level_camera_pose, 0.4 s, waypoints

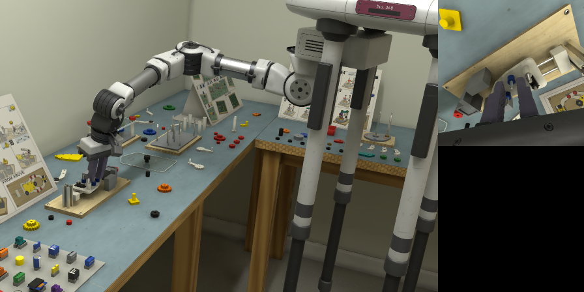R -294 586 1320, -18 97 16, -64 1 -77, 19. Base. Camera 661, 3 34 94, 100 -9 0
R427646580482597516436501423019 B500500500

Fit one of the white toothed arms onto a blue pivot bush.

R432639588486597518424501435019
